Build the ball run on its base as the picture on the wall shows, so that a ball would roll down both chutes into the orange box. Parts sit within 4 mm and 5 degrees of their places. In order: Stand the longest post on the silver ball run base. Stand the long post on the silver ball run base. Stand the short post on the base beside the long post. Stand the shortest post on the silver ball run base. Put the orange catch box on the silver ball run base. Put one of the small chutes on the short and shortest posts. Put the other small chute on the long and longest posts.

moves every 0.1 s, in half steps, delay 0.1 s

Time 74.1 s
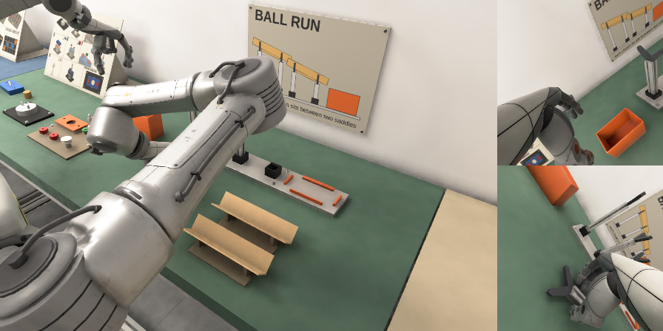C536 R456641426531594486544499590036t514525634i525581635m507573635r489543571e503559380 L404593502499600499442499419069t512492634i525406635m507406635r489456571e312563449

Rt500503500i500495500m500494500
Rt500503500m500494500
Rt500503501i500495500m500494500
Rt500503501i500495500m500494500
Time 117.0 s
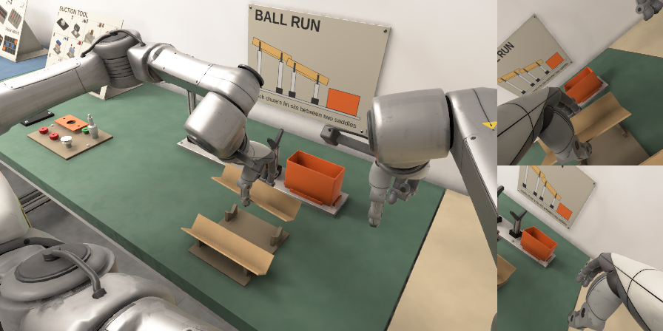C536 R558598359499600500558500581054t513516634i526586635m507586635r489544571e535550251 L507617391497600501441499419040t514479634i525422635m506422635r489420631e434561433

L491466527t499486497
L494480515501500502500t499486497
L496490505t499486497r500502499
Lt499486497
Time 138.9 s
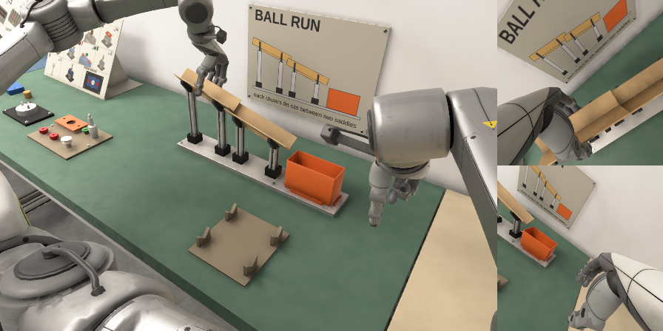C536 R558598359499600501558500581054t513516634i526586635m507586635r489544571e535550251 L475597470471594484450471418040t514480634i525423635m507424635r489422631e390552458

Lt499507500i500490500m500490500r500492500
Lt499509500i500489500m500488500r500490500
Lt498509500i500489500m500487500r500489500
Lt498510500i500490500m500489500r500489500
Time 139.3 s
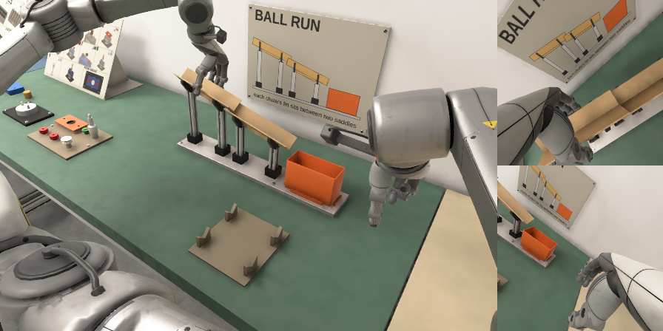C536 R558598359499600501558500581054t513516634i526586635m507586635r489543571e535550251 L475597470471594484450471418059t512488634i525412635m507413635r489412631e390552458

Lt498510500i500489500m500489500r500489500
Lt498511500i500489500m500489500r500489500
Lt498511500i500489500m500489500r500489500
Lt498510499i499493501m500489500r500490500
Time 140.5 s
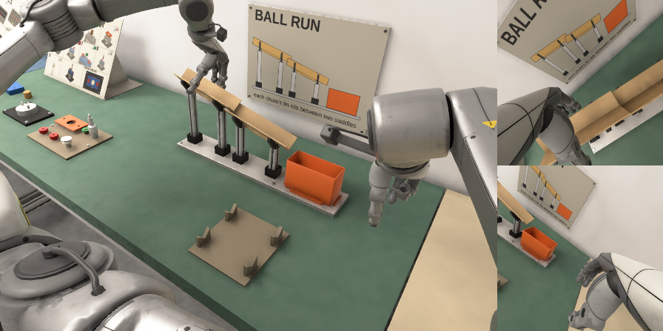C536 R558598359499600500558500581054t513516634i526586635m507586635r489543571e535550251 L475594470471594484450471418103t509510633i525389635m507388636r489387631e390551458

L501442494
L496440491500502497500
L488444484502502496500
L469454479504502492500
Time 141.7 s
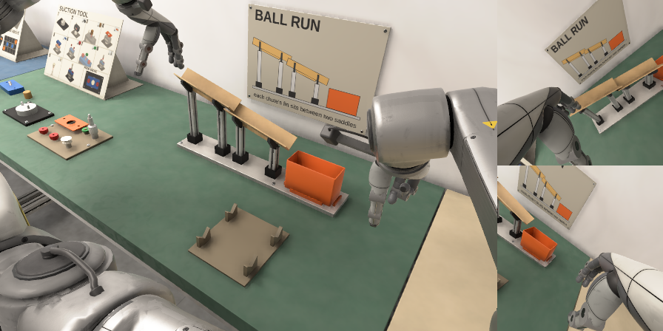C536 R558598359499600501558500581054t513516634i526586635m507586635r489543571e535550251 L447576456489599495443489418103t509510633i525389635m507388636r489387631e358543459

L425504484503500490500
L429506486504502492500
L434508490502502493500
L444508492501502494500
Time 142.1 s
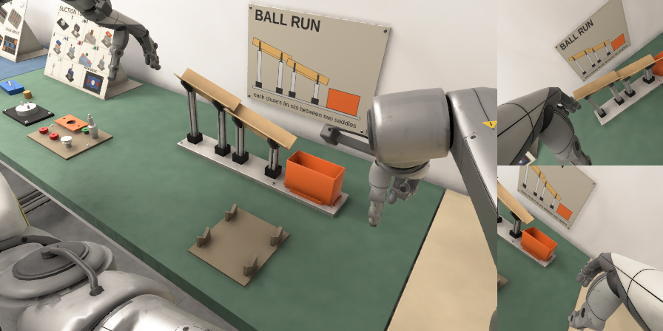C536 R558598359499600501558500581054t513516634i526586635m507586635r489544571e535550251 L433577453496600498442496419103t509510633i525389635m507388636r489387631e339544456

L452508494501500494500
L472504496
hold
L499498498500500500500
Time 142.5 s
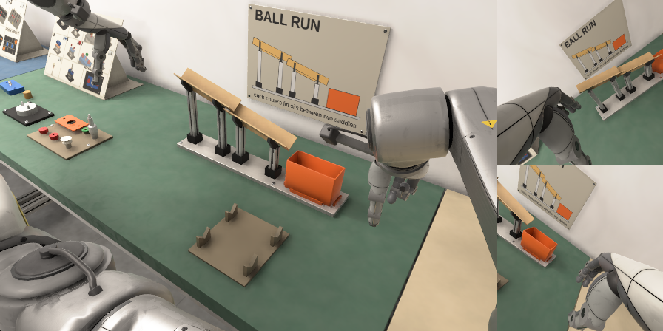C536 R558598359499600501558500581054t513516634i526586635m507586635r489543571e535550251 L425578453500600499442499419103t509510633i525389635m507388636r489387631e327546452

hold
hold
hold
hold
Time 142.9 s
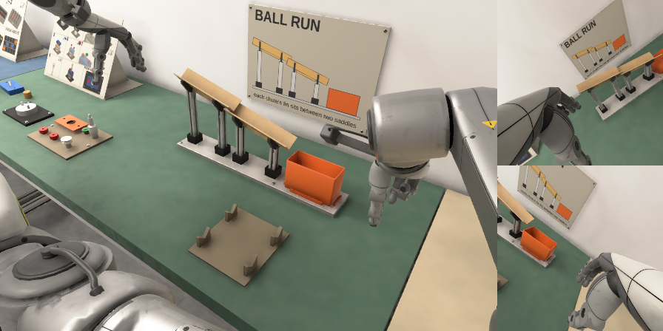C536 R558598359499600500558500581054t513516634i526586635m507586635r489544571e535550251 L426578453500600499442499419103t509510633i525389635m507388636r489387631e327546452

hold
hold
hold
hold
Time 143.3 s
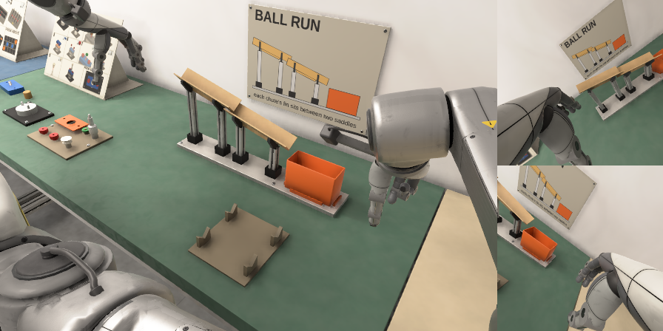C536 R558598359499600500558500581054t513516634i526586635m507586635r489543571e535550251 L426578453500600499442499419103t509510633i525389635m507388636r489387631e327546452

hold
hold
hold
hold
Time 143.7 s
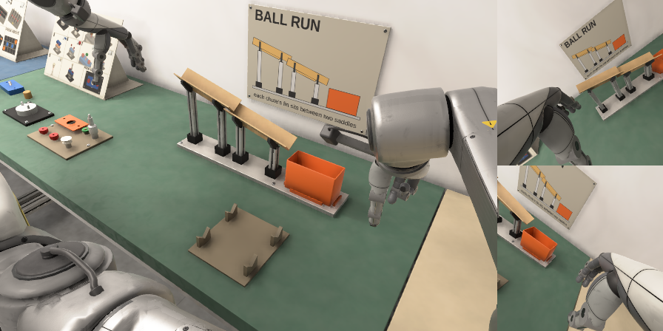C536 R558598359499600500558500581054t513516634i526586635m507586635r489543571e535550251 L426578453500600499442499419103t509510633i525389635m507388636r489387631e327546452

done
